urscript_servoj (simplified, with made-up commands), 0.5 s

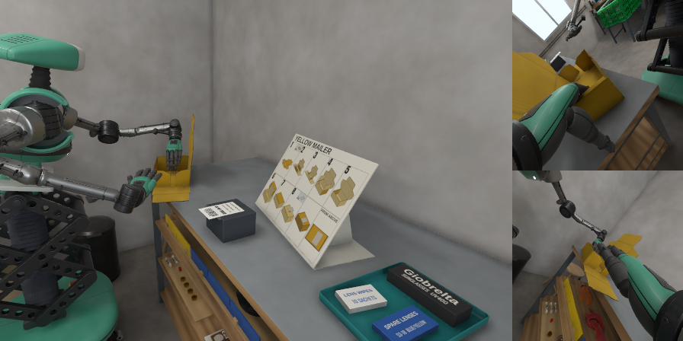R joints 105 119 -122 114 164 -61 -112, 323 -334 826, 29 56 -77, 36 69 63, 29, tips 56 104 74, 27 143 96, 5 153 102, -18 145 98, -40 123 85. L joints 71 20 -47 61 94 -96 -84, 555 70 804, -6 -12 -99, 43 89 -14, 96, tips 15 12 123, 21 -106 124, 4 -106 126, -13 -107 122, -27 -101 104. Torso joints 173. Base. Camera 114 -1310 1224, 54 79 -29, 83 -56 4
right: servoj([1.8362, 2.0800, -2.1305, 1.9949, 2.8606, -1.0599, -1.9628])
right: rq_move(177)
right: set_thumb([0.056, 0.104, 0.074])
right: set_index([0.027, 0.143, 0.096])
right: set_middle([0.005, 0.153, 0.102])
right: set_ring([-0.018, 0.145, 0.098])
right: set_little([-0.040, 0.123, 0.085])
left: servoj([1.2349, 0.3563, -0.8213, 1.0640, 1.6473, -1.6790, -1.4578])
left: rq_move(0)
left: set_thumb([0.015, 0.012, 0.123])
left: set_index([0.021, -0.106, 0.124])
left: set_middle([0.004, -0.106, 0.126])
left: set_ring([-0.013, -0.107, 0.122])
left: set_little([-0.027, -0.101, 0.104])
set_torso([0.173])
set_base([0.000, 0.000, 0.0000])

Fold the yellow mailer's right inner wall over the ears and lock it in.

right: rq_move(176)
left: servoj([1.2174, 0.3816, -0.8737, 1.2328, 1.5306, -1.5966, -1.2577])
left: set_little([-0.028, -0.105, 0.102])
set_base([0.000, 0.000, 0.0004])
